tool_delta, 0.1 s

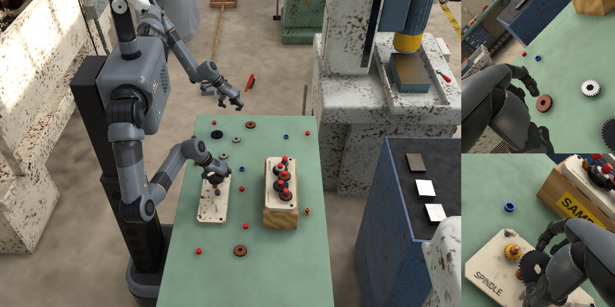R -128 1287 1168, -19 98 6, 98 19 5, 31, tips 16 13 114, 27 77 113, 6 45 64, -13 42 57. L -61 1244 1574, 0 100 0, -96 0 27, 30, tips 17 -14 108, 27 -78 109, 6 -44 75, -13 -40 66. Base. Camera 1358, -4 70 71, 100 5 0

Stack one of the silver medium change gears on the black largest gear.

R506497518500503501485t505525494i499481495m500500500r500499500 L549496499500500504501t500500500i500500500m500500499r500500500 B500500500
